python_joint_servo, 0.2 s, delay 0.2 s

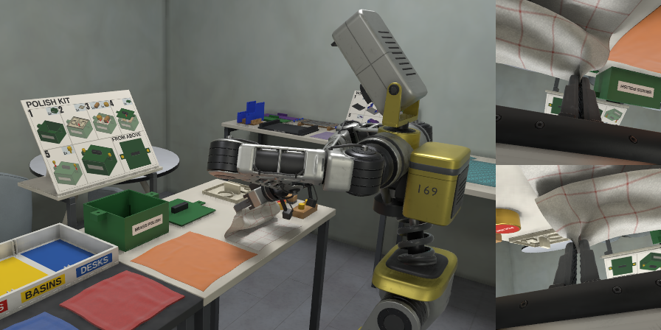R joints 81 32 -105 129 -162 92 -76, 448 -83 100, 82 0 -58, 0 100 0, 7. L joints 93 29 -116 127 -157 85 -67, 461 81 99, 81 -1 -58, 1 100 -1, 3. Torso joints 421. Base. Camera -290 1190 610, 53 -80 -27, -83 -56 4
right.servo_j([1.412, 0.560, -1.833, 2.258, -2.834, 1.610, -1.324])
right.gripper.move(0.007)
left.servo_j([1.618, 0.500, -2.030, 2.214, -2.747, 1.487, -1.167])
left.gripper.move(0.003)
torso.move(0.421)
base.move(0.000, 0.000, 0.000)

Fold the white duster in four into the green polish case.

right.servo_j([1.582, 0.383, -2.174, 2.308, -2.868, 1.687, -0.964])
right.gripper.move(0.005)
left.servo_j([1.623, 0.398, -2.205, 2.281, -2.869, 1.608, -0.962])
left.gripper.move(0.004)
torso.move(0.426)
